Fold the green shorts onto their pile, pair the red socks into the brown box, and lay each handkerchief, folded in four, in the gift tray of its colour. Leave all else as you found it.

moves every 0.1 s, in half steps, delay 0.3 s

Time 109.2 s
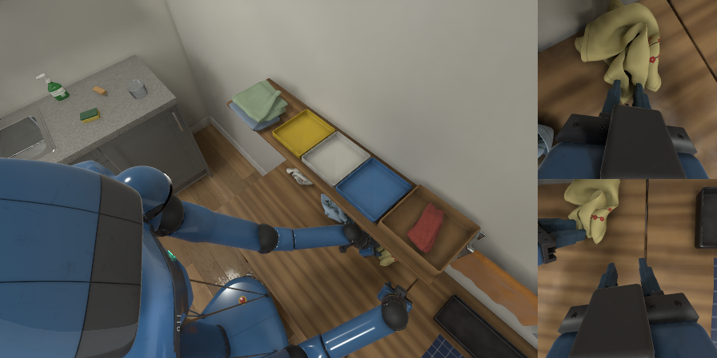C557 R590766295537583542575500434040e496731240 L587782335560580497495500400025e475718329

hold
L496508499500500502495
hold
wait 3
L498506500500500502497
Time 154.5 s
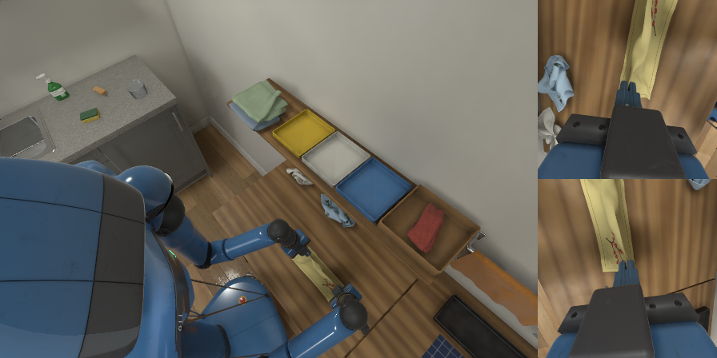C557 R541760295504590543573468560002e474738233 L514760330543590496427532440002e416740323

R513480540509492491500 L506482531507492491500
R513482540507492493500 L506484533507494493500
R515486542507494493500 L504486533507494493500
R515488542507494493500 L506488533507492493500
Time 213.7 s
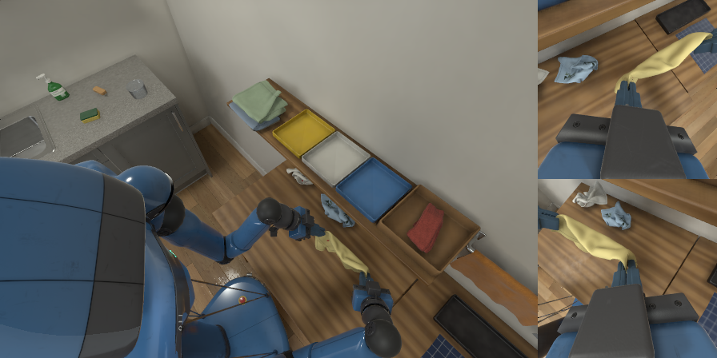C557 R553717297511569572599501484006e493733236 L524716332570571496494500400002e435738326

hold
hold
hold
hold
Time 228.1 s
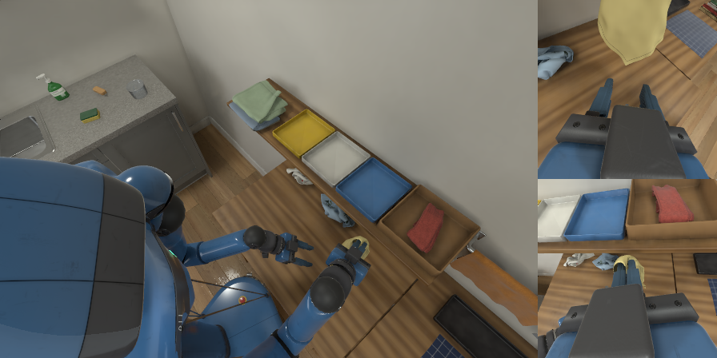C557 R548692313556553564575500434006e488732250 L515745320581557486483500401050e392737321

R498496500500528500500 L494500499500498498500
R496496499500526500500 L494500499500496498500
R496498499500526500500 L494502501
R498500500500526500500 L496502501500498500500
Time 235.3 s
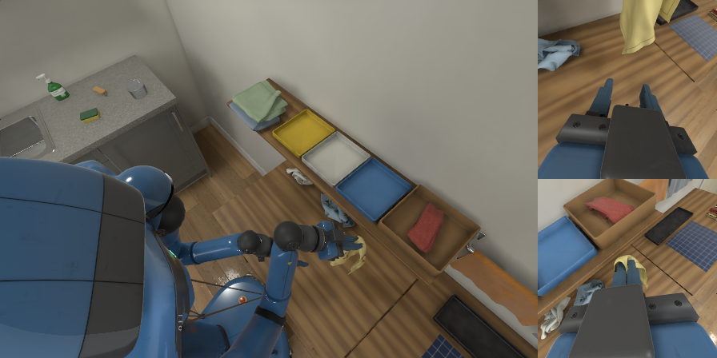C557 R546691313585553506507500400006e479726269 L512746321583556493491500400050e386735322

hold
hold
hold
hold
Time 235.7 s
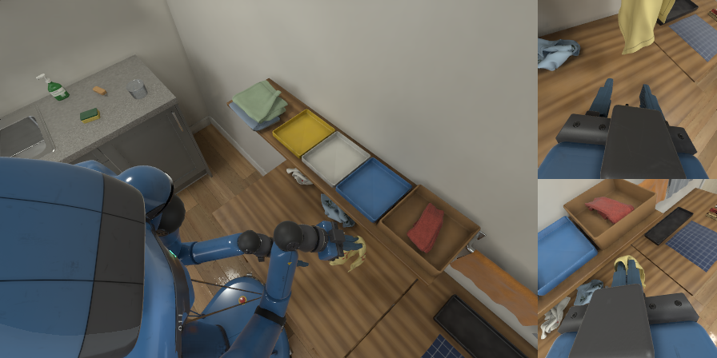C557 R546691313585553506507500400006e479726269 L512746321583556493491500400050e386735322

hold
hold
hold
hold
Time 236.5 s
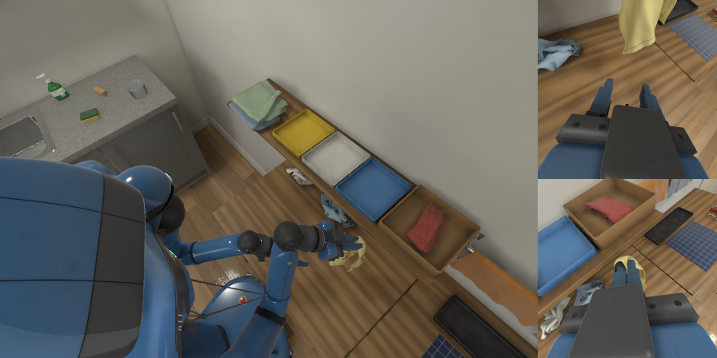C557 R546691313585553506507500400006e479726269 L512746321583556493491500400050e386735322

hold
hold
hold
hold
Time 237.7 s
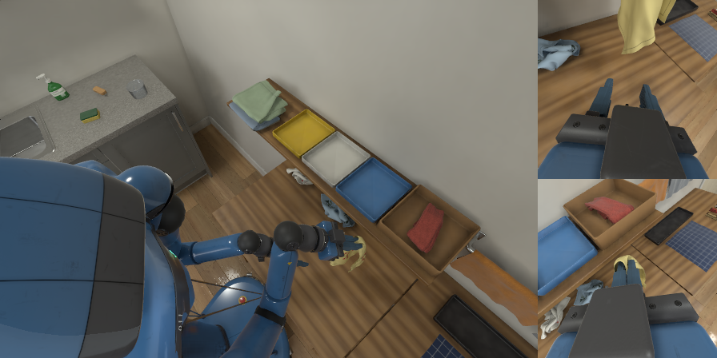C557 R546691313585553506507500400006e479726269 L512746321583556493491500400050e386735322

hold
hold
hold
hold
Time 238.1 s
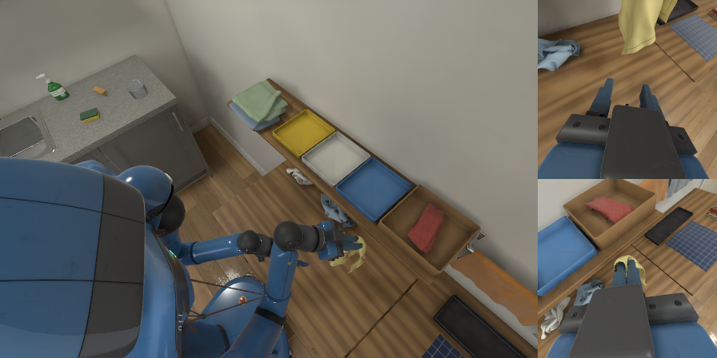C557 R546691313585553506507500400006e479726269 L512746321583556493491500400050e386735322

hold
hold
hold
hold
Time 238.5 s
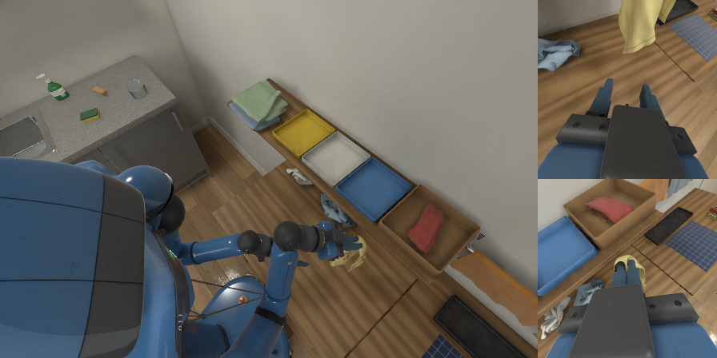C557 R546691313585553506507500400006e479726269 L512746321583556493491500400050e386735322

hold
hold
hold
hold
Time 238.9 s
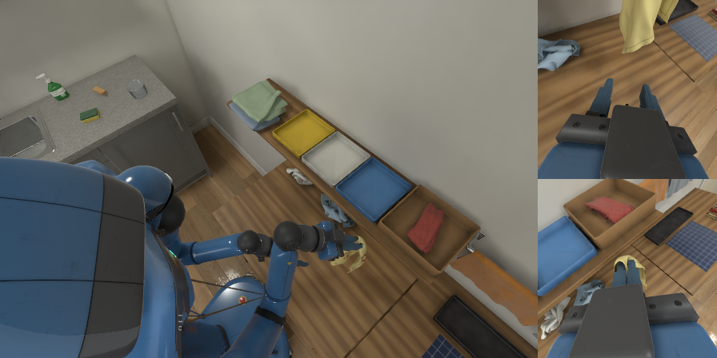C557 R546691313585553506507500400006e479726269 L512746321583556493491500400050e386735322

hold
hold
hold
hold
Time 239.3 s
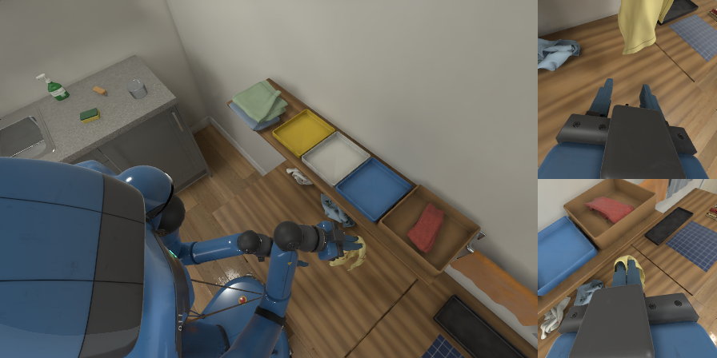C557 R546691313585553506507500400006e479726269 L512746321583556493491500400050e386735322

hold
R505502495 L498500502
R512506487502500502500 L497502506500500502497
R523512479 L497504510500500502507
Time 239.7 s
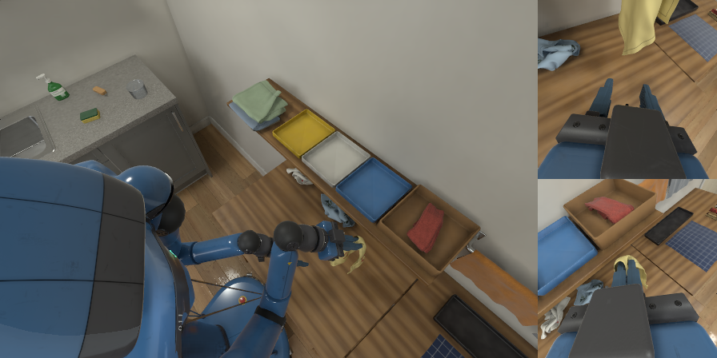C557 R546691313585553506507500400006e479726269 L512746321583556493491500400050e386735322

R530518472499500504500 L494506511499502504500
R534524470499500506500 L492508517499502506500
R536530470499500506500 L491508521501502506490
R534534470499500506500 L489508525501502504494
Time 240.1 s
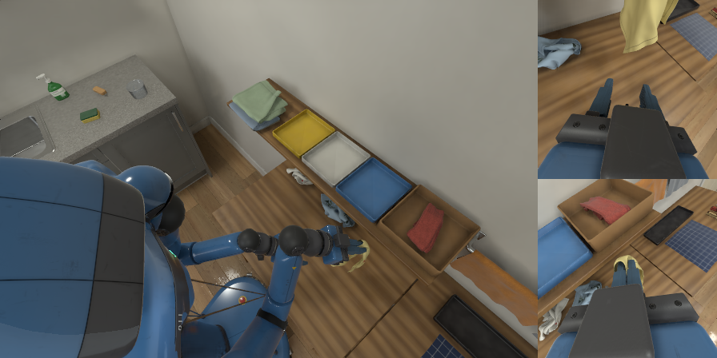C557 R550693310584554506507501400006e480727267 L511747322582557492491500400050e386735321

R530538472499498506500 L486510526501504506500
R525542475501498506500 L484512530501504508500
R521546477501500508500 L484512530501504510500
R519550478499500510500 L482512532500502512500
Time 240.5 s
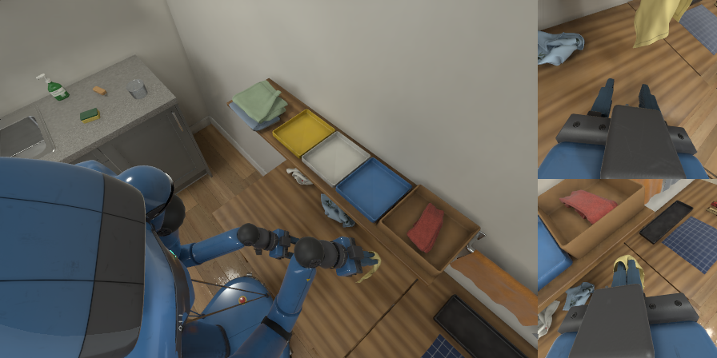C557 R557700303581558506507500400006e483729261 L508749327579560491489500401042e386735318

R516552482499500510500 L479512536502502512500
R505554491499500510500 L478510542503504510500
R494552501499500508500 L478510548503506510497
R478548513499500508500 L478510546503506510507
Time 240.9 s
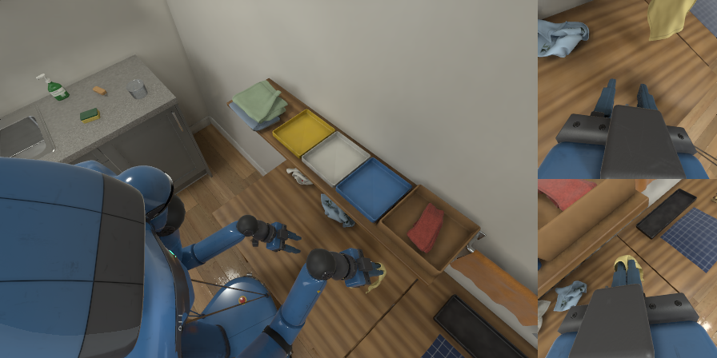C557 R562711298577563506507501400006e483732254 L505751334574566489486499401041e389735314

R467542522499500508500 L478510542503506510500
R462536525499500508500 L479510540501506510500
R462534525501500508500 L481508538501504508500
R462536525501500506500 L483508536503504506500
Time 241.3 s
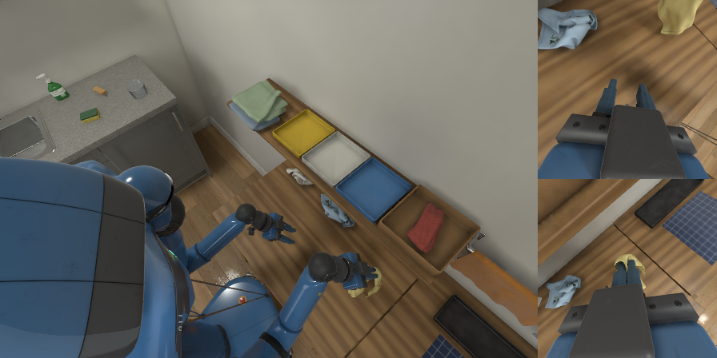C557 R560722299573568505507500400006e480734249 L500754344568572487482500402038e395736310

R463538523499500506500 L483508534503504508496
R463540523499500508500 L483508534501504508500
R465540524501502508500 L481508534501504506500
R467540524501502508500 L483508534501504504506
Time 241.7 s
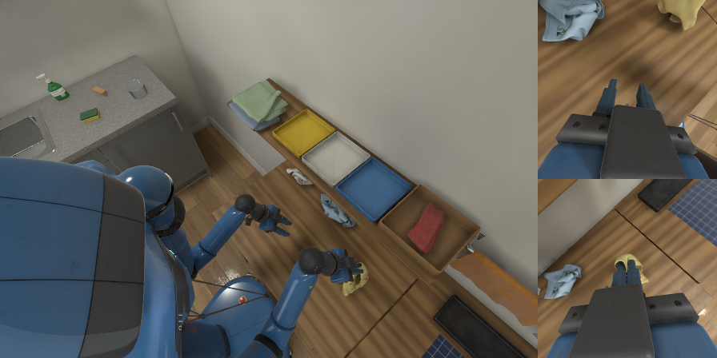C557 R552730305569572505507500400006e476735248 L495756352563576486478500402038e401738310

R467540522499502508500 L484508532501504506500
R467542522499502508500 L484508530503504506500
R465542524501502506500 L482508530503504506500
R465542524501502506500 L482508530501504506500
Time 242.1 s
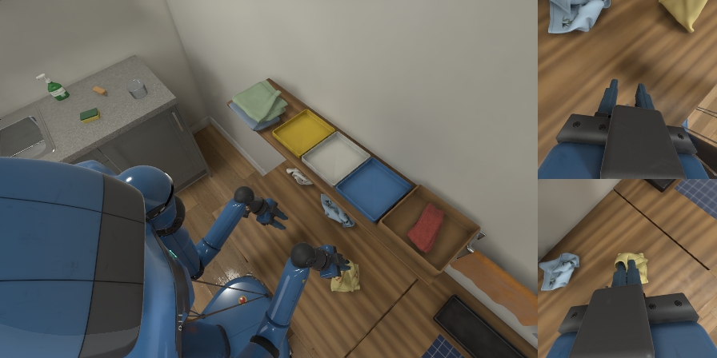C557 R544739310565576504505501400006e473736248 L492758360560579484475499403034e406739312

R465540524499502508500 L484506528501504506500
R465540524499502508500 L486508526501504506500
R467540524501502508500 L487508524503504506500
R467542524501500508500 L485506522503504506500
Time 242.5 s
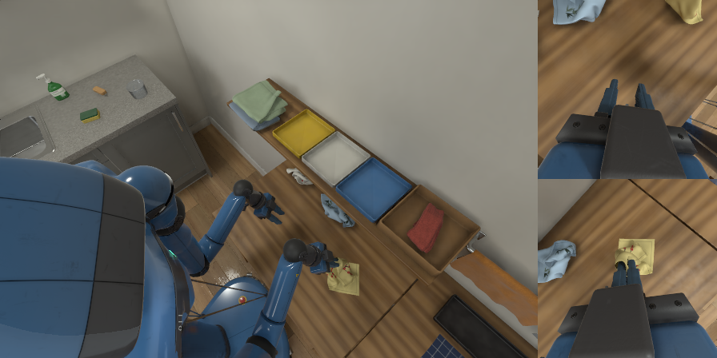C557 R536748315561579503503501400006e471736247 L488759366555582483471500404034e410739315

R465540524501502508500 L487506521501504504496
R463540523501506508500 L489506519501502504500
R465540524501508510500 L490506517502502502500
R465540524500510512500 L492506517500502502506
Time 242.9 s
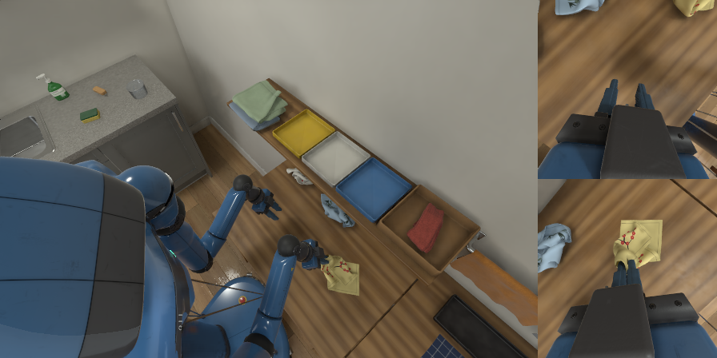C557 R529758320557582502502501400006e469736249 L485761372551584483468500405034e413740319

R465540524500512512500 L492506517500502502500
R464538526500512512500 L492506515502502502500
R464538526500510512500 L490506513502502502500
R462536525503510510500 L490504513502502502500
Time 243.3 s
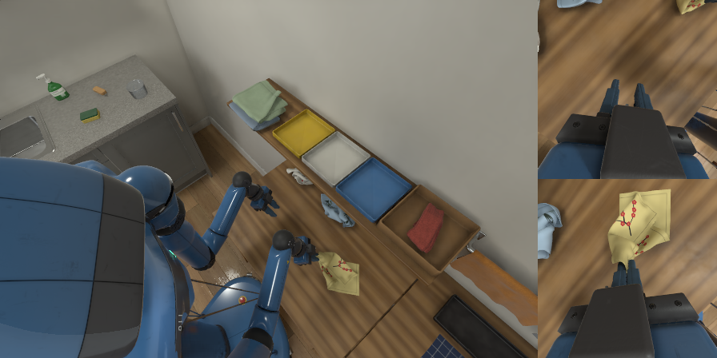C557 R521767326550587498495501400006e469735252 L483762375549585482467499406030e415740321

R463538523503510510500 L491502511502502502500
R467536522502512512500 L493502509500502502500
R469532520502512514500 L495500507
R476524515503510510500 L495500505
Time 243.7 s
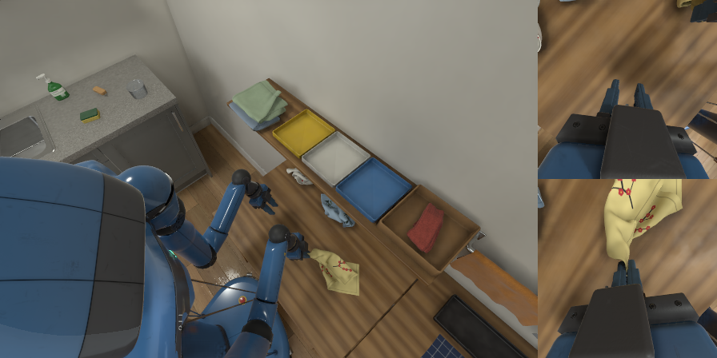C557 R513775331543590495486501401006e468734257 L481764378548586482465500406030e416740323

R483516510501506506500
R491506505501502504500
R498500502
hold
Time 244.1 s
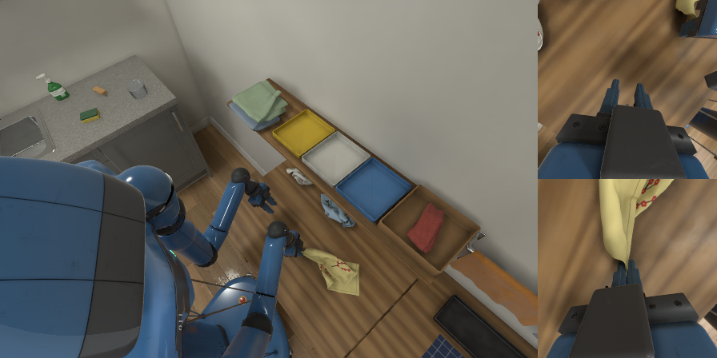C557 R507782335535594493478500402006e469732261 L480764380547586482465499406030e416740324

L500500500
hold
hold
hold
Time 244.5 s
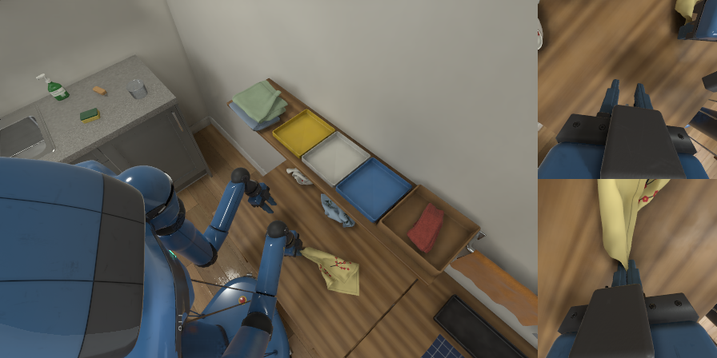C557 R506782335533594493478501403006e469732262 L479764380547586482465499406030e416740324

hold
hold
hold
hold
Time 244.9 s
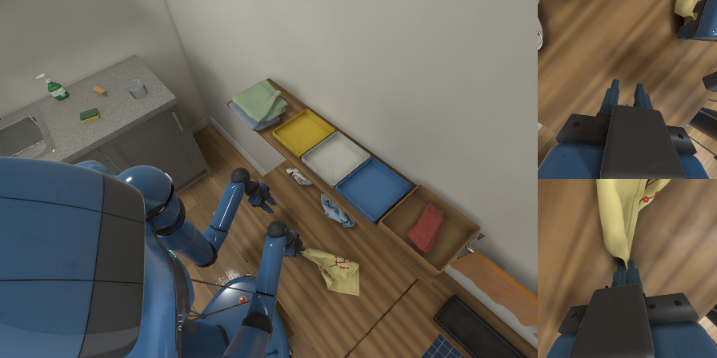C557 R506782335533594493478501403006e469732262 L479764380547586482465499406030e416740324

hold
hold
hold
hold
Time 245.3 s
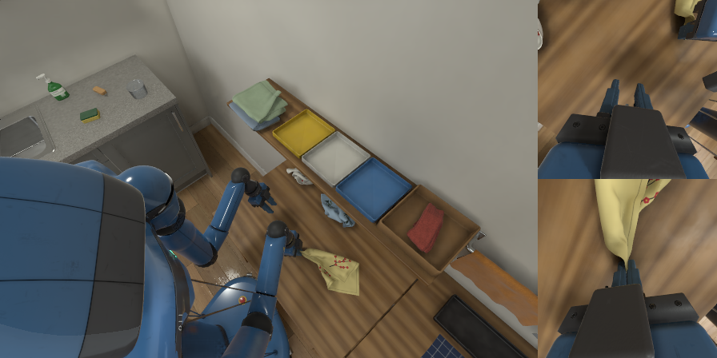C557 R506782335533594493478501403006e469732262 L480764380547586482465499406030e416740324

hold
hold
hold
hold
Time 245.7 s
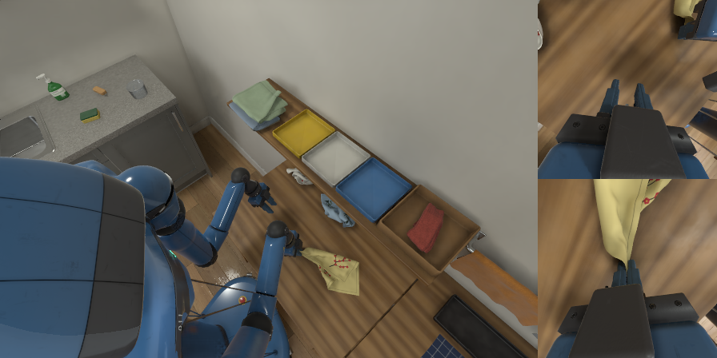C557 R506782335533594493478501402006e469732262 L479764380547586482465499406030e416740324

hold
hold
hold
hold
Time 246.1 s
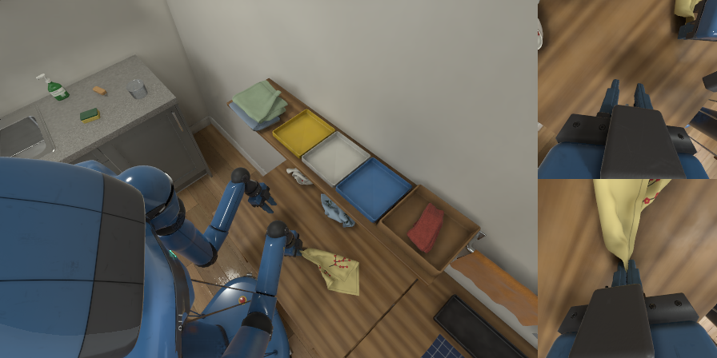C557 R506782335533594493478501403006e469732262 L479764380547586482465499406030e416740324

hold
hold
hold
hold
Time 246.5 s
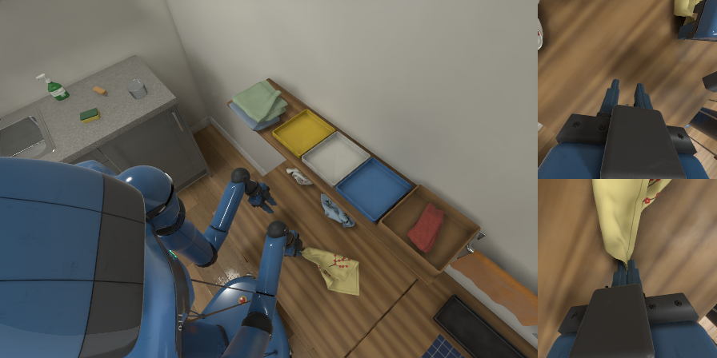C557 R506782335533594493478501402006e469732262 L479764380547586482465499406030e416740324

hold
hold
hold
hold
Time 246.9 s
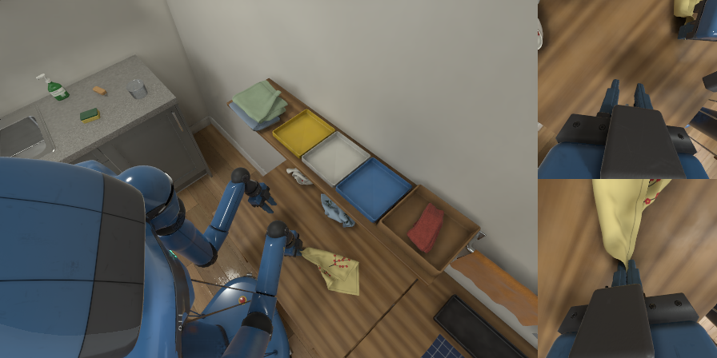C557 R506782335533594493478501402006e469732262 L480764380547586482465499406030e416740324

hold
hold
hold
hold
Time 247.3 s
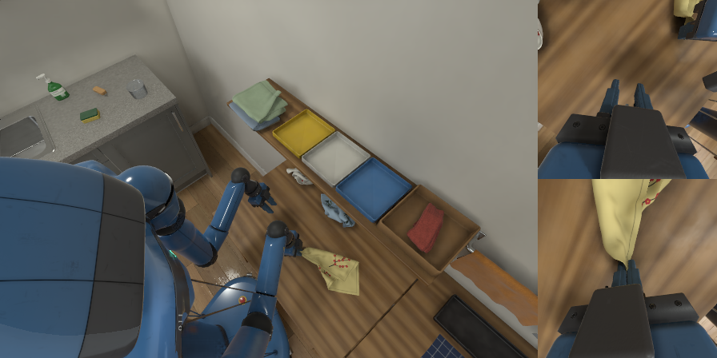C557 R506782335533594493478501403006e469732262 L479764380547586482465499406030e416740324

hold
hold
hold
hold
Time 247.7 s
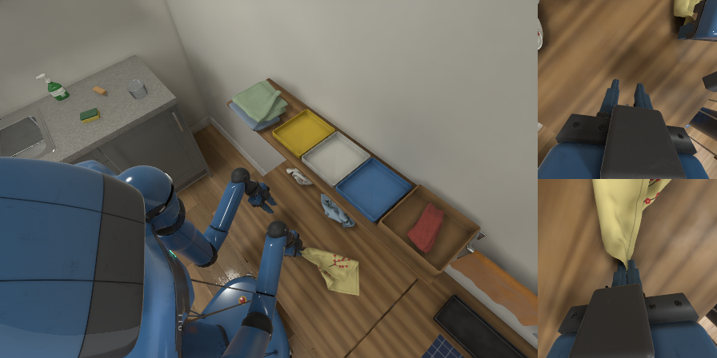C557 R506782335533594493478501402006e469732262 L479764380547586482465499406030e416740324

hold
R500500500500502500514
R500500500500500500505
R500500500
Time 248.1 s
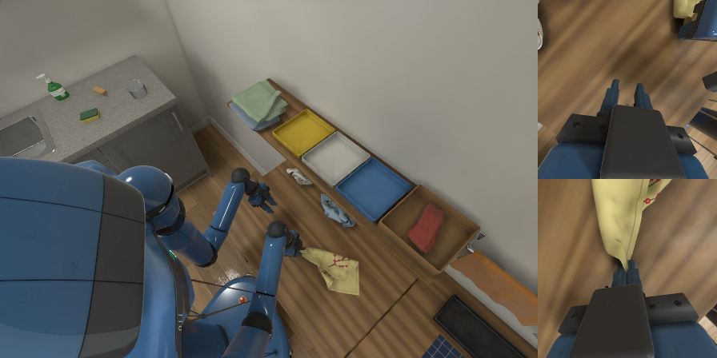C557 R506782335533594493478501402006e469732262 L479764380547586482465499406030e416740324

R500500500500500500500
R500500500500500500513
hold
hold
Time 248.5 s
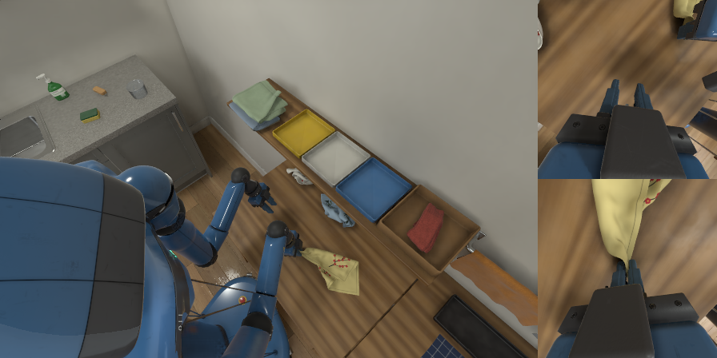C557 R506782335533594493478501403011e469732262 L479764380547586482465499406030e416740324

hold
hold
hold
R500500500500500500511
R500502500
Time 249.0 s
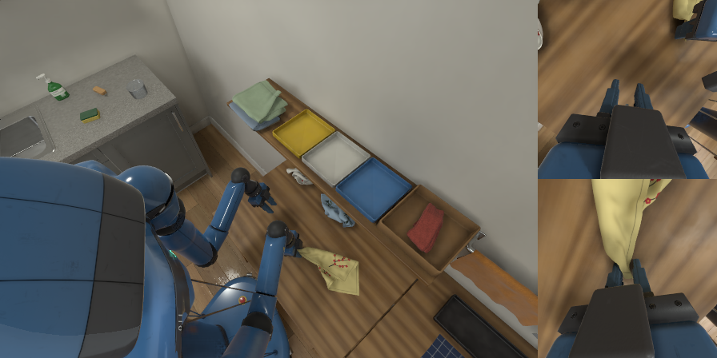C557 R506782336533594493478501403021e469732262 L479764380547586482465499406030e416740324

hold
hold
hold
R496492499
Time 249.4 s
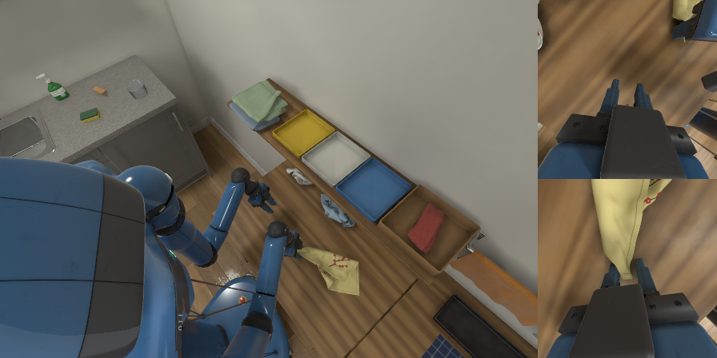C557 R506783336533594493478501403032e469732262 L479764380547586482465499406030e416740324

R492484497498496498500
R488470496499492494500 L501498496
R484456496499488492500 L503498494502500500500
R487452494499482492500 L503498490
R495456493497476492500 L506498485
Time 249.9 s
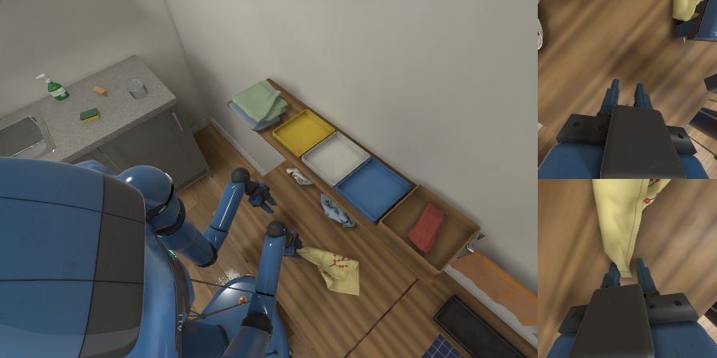C557 R505781335534594493479500402032e468732261 L480764380547586482465499406030e416740324

R503466492499472494500 L508500483
R512476485499468496500 L510500483
R519482478500468498500 L513500479
R524484473500468500500 L513500476
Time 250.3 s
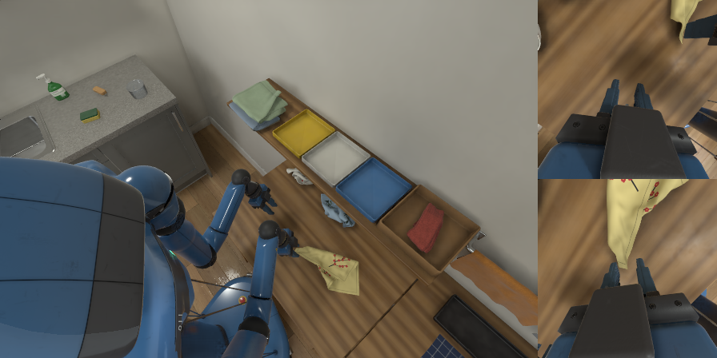C557 R503771334540591497493500400032e466733259 L480764378547587482465500406030e416740322

R528486467500468498500 L513500476500502502500
R531488464500466498500 L513500476
R535490462500466498500 L516502474502500500500
R535492460500468498500 L516502472
